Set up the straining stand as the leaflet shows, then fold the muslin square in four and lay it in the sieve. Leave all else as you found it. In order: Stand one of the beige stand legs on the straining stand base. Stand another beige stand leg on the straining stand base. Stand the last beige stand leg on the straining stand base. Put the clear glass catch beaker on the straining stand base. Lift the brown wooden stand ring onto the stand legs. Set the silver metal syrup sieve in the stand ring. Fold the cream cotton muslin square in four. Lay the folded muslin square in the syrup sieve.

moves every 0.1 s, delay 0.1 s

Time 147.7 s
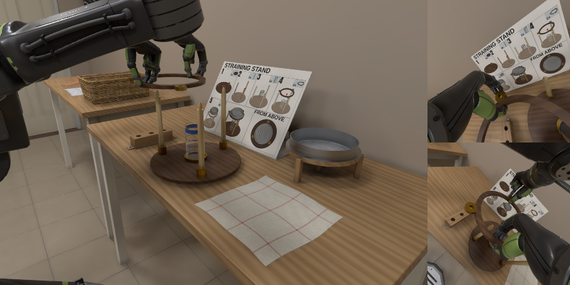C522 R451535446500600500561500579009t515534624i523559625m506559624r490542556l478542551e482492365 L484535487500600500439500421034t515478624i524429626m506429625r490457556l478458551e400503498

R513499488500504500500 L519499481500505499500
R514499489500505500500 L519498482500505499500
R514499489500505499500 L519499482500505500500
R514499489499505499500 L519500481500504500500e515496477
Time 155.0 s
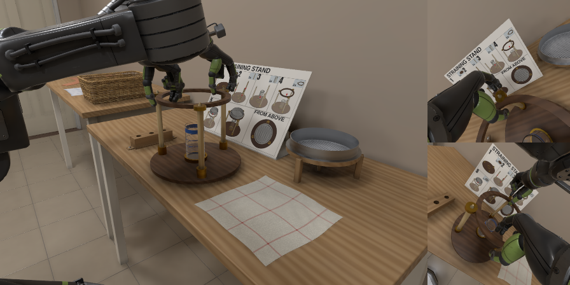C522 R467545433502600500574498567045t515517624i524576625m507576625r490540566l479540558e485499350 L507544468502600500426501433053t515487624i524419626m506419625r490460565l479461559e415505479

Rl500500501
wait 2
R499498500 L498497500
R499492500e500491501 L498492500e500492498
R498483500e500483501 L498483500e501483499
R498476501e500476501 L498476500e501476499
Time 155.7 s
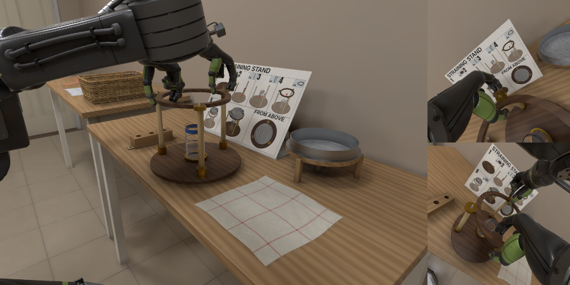C522 R467543433502600500574499567045t515517624i524576625m507576625r490540566l479539559e485498349 L507543468502600500426501433053t515487624i524419626m506419625r490460566l479461559e415504479

R498473500e500475501 L498473500e501475498
R499470500e499474500 L498470501e501474497
R499473500e500477500 L498473500e501477497
R498477500e500479501 L498477500e501479498
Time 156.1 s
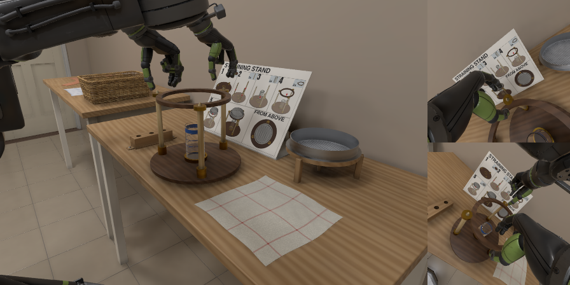C522 R467534433502600500574498567045t515517624i524576625m507576625r490540566l479539559e485487349 L507534468502600500426501433053t515487624i524419626m506419625r490460566l479461559e415493479

R499480500e500480501 L499479500e501480498
R499484500e501482501 L499484500e501483499
R498492500 L498492500
hold
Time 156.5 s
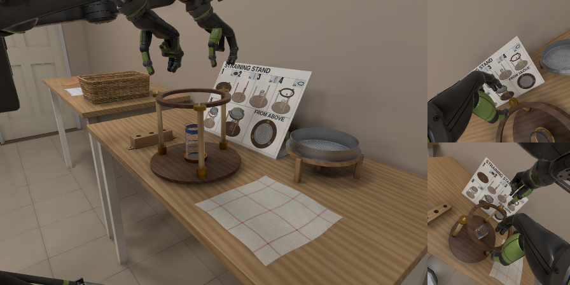C522 R467524433502600500574498567045t515517624i524577625m507576625r490540566l479539559e485478349 L507524468502600500426501433053t515487624i524419626m506419625r490460566l479461559e415484479

R498500500
hold
hold
hold
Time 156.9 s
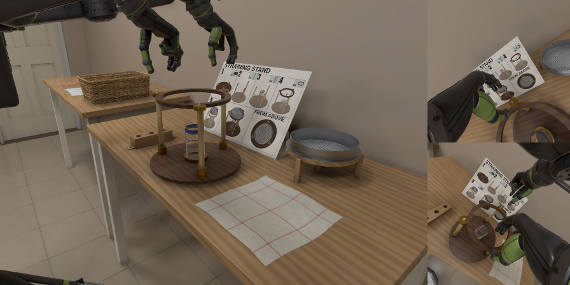C522 R467523433502600500574498567045t515517624i524577625m507576625r490540566l479539559e485478349 L507523468502600500426501433053t515487624i524419626m506419625r490460566l479461559e415484479

B501496500
B504489500
B507481500
R502500498500500500500 B509473500
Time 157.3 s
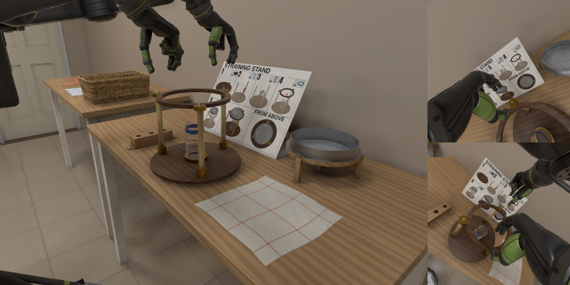C522 R467523433503600500574498567045t515517624i524577625m507576625r490540566l479539559e486478348 L507523467502600499426501433053t515487624i524419626m506419625r490460566l479461559e416484478

B512465500
R501499497 B514458500
B516452499
B518448499
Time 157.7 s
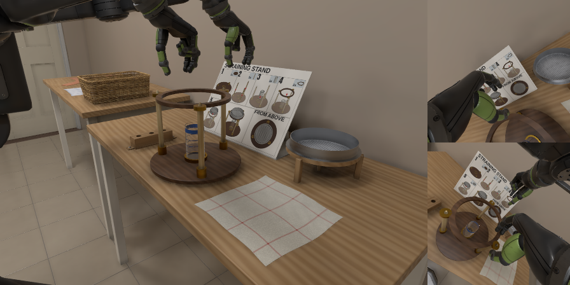C522 R480523424503600499574498567045t515517624i524577625m507576625r490540566l479539559e499478339 L520523458502600499426501433053t515487624i524419626m506419625r490460566l479461559e429484468

B520444500
B520442500
B520440500
B520439500
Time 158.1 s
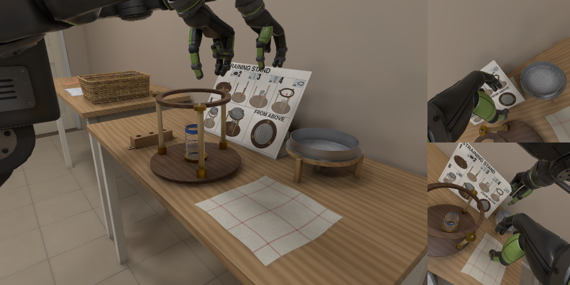C522 R501523409503600500574498567045t515517624i524577625m507576625r490540566l479539559e519477325 L541523443502600499426501433053t515487624i524419626m506419625r490460566l479461559e449484454

B520441500
B519443499
B518447499
B517452500
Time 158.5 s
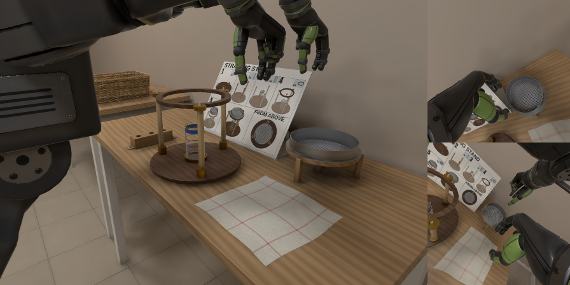C522 R523523392502600500574498567045t515517624i524577625m507576625r490540566l479539559e540477308 L563523426502600500425501433053t515487624i524419626m506419625r490460566l479461559e471484438

B515457500
B512464500
B510471500
B507479500
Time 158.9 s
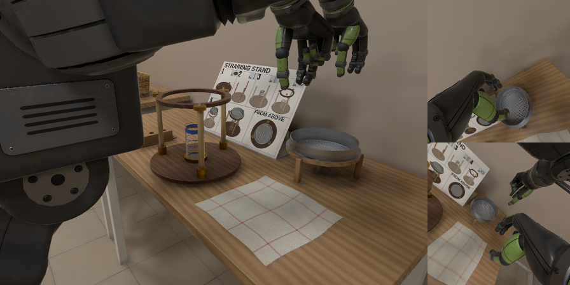C522 R539523380502600500574498567045t515517624i524577625m507576625r490540566l479539559e557477297 L579523414502600500425501433053t515487624i524419626m506419625r490460566l479461559e487484427

B504487500
hold
hold
hold
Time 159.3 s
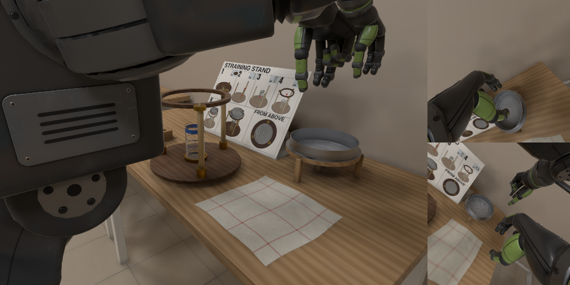C522 R544523376502600500574498567045t515517624i523577625m507576625r490540566l479539559e562477293 L584523410502600500426501433053t515487624i524419626m506419625r490460566l479461559e492484423

hold
hold
hold
hold
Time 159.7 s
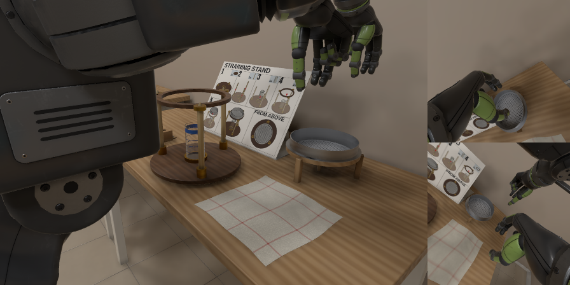C522 R544523377503600500574498567045t515517624i523577625m507576625r490540566l479539559e562477293 L584523411502600499426501433053t515487624i524419626m506419625r490460566l479461559e492484422

hold
hold
hold
R504500498499498499500 L497500502500502500500t500495500i500505500m500505500
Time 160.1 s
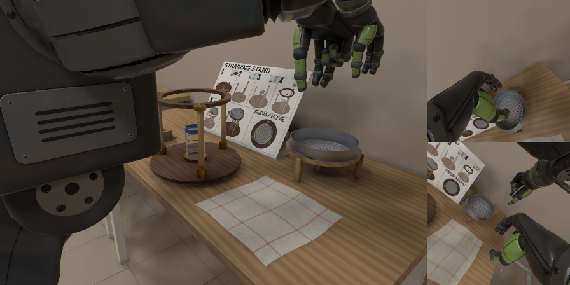C522 R544523376503600500574498567045t515517624i523577625m507576625r490540566l479539559e562477293 L584523411502600500425501433053t515487624i524419626m506419625r490460566l479461559e492484422

R511501495499495499500t500505500i500498500m499498500r500500499 L496501504501505500500
R517501493499491498500t500500501i500501500m499500500 L493501507502508500500t500498500i500501500m500501500
R522501491498489497500t500505500i500498500m500498500 L492502510502511501500t500493499i500503499m500503499r500500499l500500499
R528502489497487496500t500499500i500500501m500500501r500500501 L491502512502513501500t500498500m500502500r499500500l500500501
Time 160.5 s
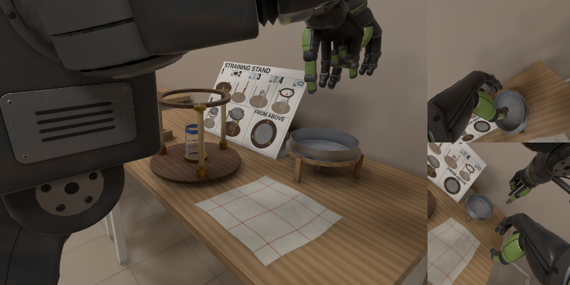C522 R549524375504600499569498572042t515519624i523576625m506575625r490540566l479539559e562479288 L583524412502600501421502439045t516483624i524423626m506423625r490460566l479461559e490484426

R531503488497486496500t500499500 L491503512502513501500t500494499i500505499m500504499r500500499l500500499
R534503490497485496500m500501500 L490503512502514501500t499503501i500499501m500499501r500500501l500500501
R534504494497485496500 L490503512502514501500i500498501
R532505501497485496500i500500499 L490502513502514500500
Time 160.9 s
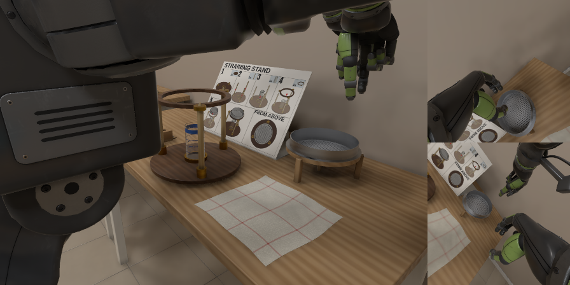C522 R562526370510599495553499585042t515518624i524576626m506575626r490540566l479540559e560483276 L580525417501600504411502455038t515479624i524427625m506426625r490460565l479461559e485486434

R528506507497485496500 L491502512502515500500t500501500
R521506511499485496500e502503505 L491502512502515501500
R515505511500486495500 L490503512502514501500
R511505510501486495500 L490502511502514501500
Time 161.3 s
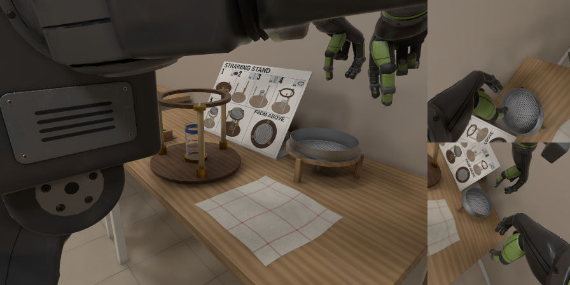C522 R575528372516598495533500595043t515518624i524576625m506576625r490540567l479540559e560486275 L576527423501600507403503476043t515482625i524425626m506424626r490460566l479461560e480488441

R508506511501485495500 L491503512502514501500
R507505513502485495500 L491502512502514501500
R507505514502485495500 L490503512502514501500
R507506515501485495500 L490503513502514500500
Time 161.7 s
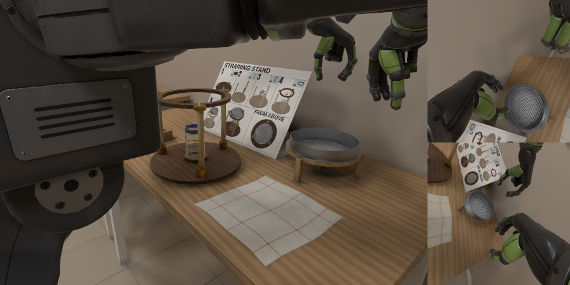C522 R580531377524597500511497599043t515518624i524576625m506576625r490540567l479540559e561488277 L573528428501599511400502497043t515482625i524425626m506424626r490460566l479461560e475490446

R506506517501485495500 L490503512502514500500
R506505519501485495500 L490504512502514501500
R507506520502486495500 L490503512503514501500
R507507521502486495500 L491503512503514501500
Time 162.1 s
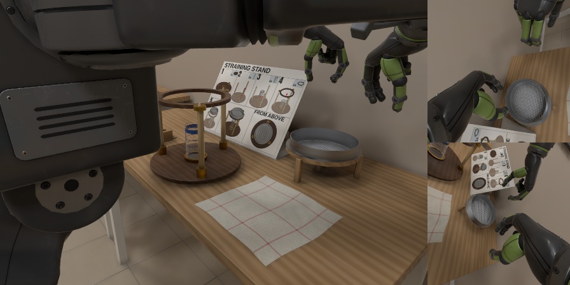C522 R584534384530595508488496599043t515518624i524576625m506576625r490540567l479540559e562491282 L569530433503599513402500518043t515482625i524425626m506424626r490460566l479461560e471493449

R506508522501485496500 L492502511502514501500
R506507522501485495500 L492503509502514501500
R507507521501485495500 L492503508502514501500e497501502
R507508521501485495500e500509525 L493503508502514501500
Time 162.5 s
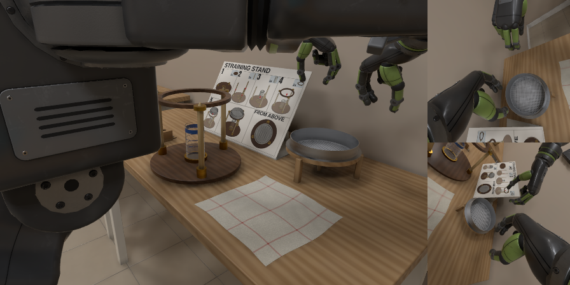C522 R588538394533593516467495594043t515518624i524576625m506576625r490540567l479540559e563495291 L567532438505599516408498539043t515482625i524425626m506424626r490460566l479461560e469495451

R507507520502485495500 L493502508503514500500
R507505519502485495500 L494502506502515500500
R506508515501485495500 L493507507502514501500
R505505513501485495500 L493509508502512501500
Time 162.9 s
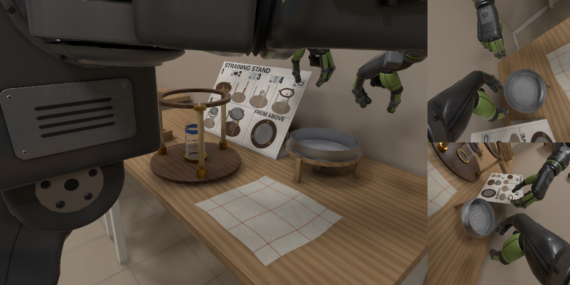C522 R592541403535590526446497584043t515518624i524576625m506576625r490540567l479540559e563499302 L564534442508598518418496557043t515482625i524425626m506424626r490460566l479461560e468495452

R504505511501486495500 L492514511502509501500
R504509514501488496500 L492524512501505501500
R504514518501490496500 L492533512
R501524521 L494539509
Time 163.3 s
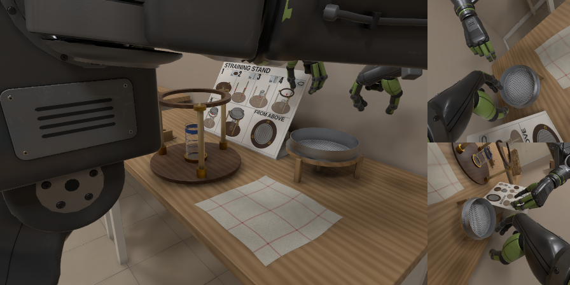C522 R594544409534588533432499573043t515518624i524576625m506576625r490540567l479540559e562503312 L562539446509598520427493568043t515482625i524425626m506424626r490460566l479461560e467499452

R499533520 L496539506
R497532514 L498535502
R495527507 L499528500
R495520502 L499520499
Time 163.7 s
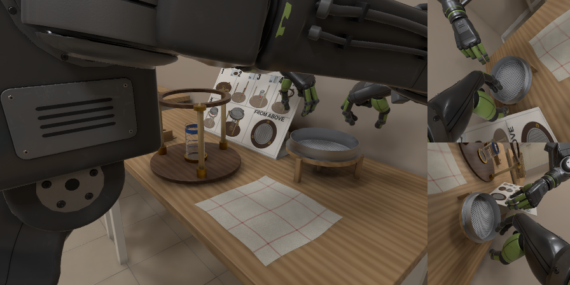C522 R595557418534587536427500568043t515518624i524576625m506576625r490540567l479540559e557509324 L560558450509598519427493568043t515482625i524425626m506424626r490460566l479461560e466508452

R495513501 L499513499
R497506500 L499506499
hold
hold
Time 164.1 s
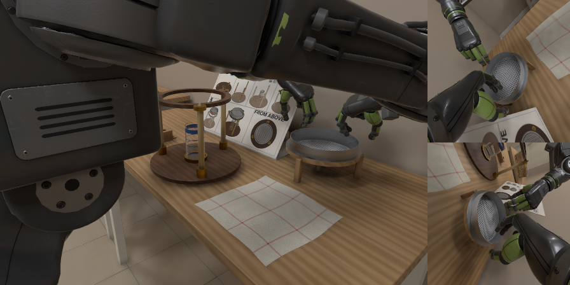C522 R594564419534587536427501568043t515518624i524576625m506576625r490540567l479540559e556512325 L560564450509598520427493568043t515482625i524425626m506424626r490460566l479461560e466512450

L499499499
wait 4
R499498498 L500498498
Re501497502
R499498498
hold
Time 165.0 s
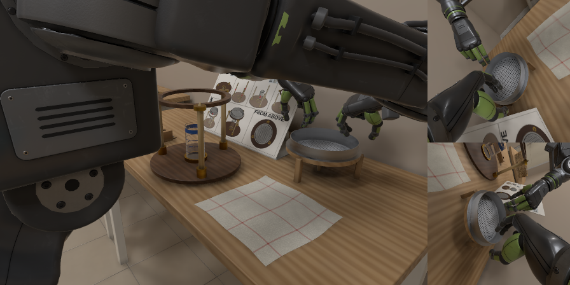C522 R594564419534587536427500568043t515518624i524576625m506576625r490540567l479540559e556512325 L561564449509598520427493568043t515482625i524425626m506424626r490460566l479461560e466512450

hold
Rt500505500i500496500m500495500 Lt500494500i500506500m500506500
R498500499 L499500499
R498502499t500505500i500496500m500495500 L499502498t500494500i500505500m500506500e502498499
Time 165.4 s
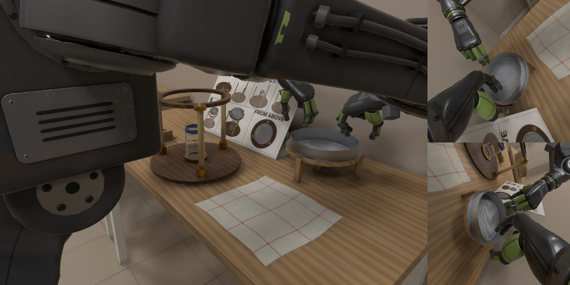C522 R594564419535587536427501568041t515519624i524575625m506575625r490540567l479540559e557512325 L561564449509598520427493568040t515481625i524426626m506425626r490460566l479461560e466512450

R498503499t500503500i500496500m500497500 L499503498t500496499i500503499m500502499r500500499l500500499
R498504499i500500501m500499500r500500499 L499503499t500498500i500501500m500501500l501500500
R499504498i500499500m500499500 L498504499l501500500
R498505498t500504500i500499500m500498500 L498505499l500500501
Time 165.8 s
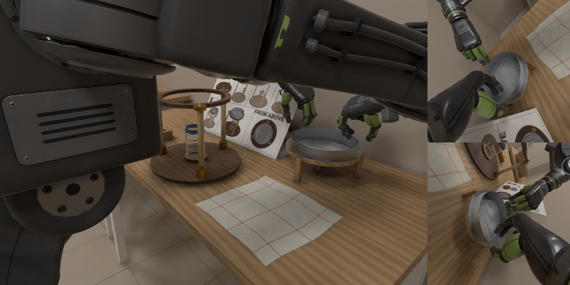C522 R594565419534587536427501568031t515524624i524570625m506570625r490540566l479540559e556513325 L561566449509598520427493568028t515475624i524432625m506431625r490460566l479461559e466512450

R498505498t500499500i500499500m501500500 L499504499
R498504498t500505499i500497499m500498499 L499504499
R499504498t500499500i500499500m500501500 L499504499
R498504499m500500501 L499504499l500500499
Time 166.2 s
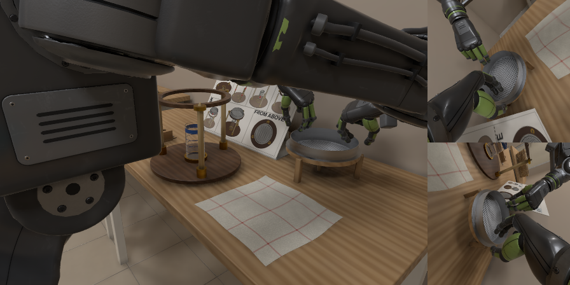C522 R593568419534587536427500568028t515526624i524569625m507568625r490540566l479540559e556514325 L561568449509598520427493568029t515475625i524431626m506431626r490460566l479461560e466513450

R498505499m500501501 L499504498
R498504498 L499504498
R498504498 L499504498r500500501
R498504498501499500500 L499504499
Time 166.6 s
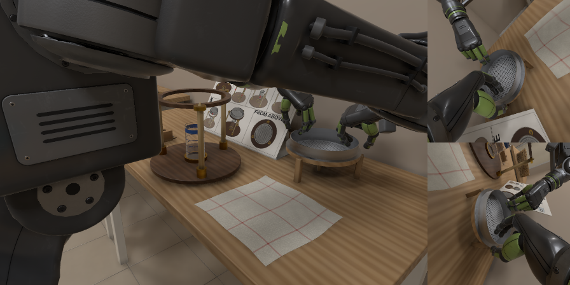C522 R593571419534587536427501568029t515525624i524569625m506569626r490540566l479540559e556515325 L561571449509598520427493568029t515475625i524431626m506431626r490460566l479461559e467514450

R498505498 L499504499501500499500
R498505498500500500500 L500504499
R499504499 L499503499
R499503499 L499502499
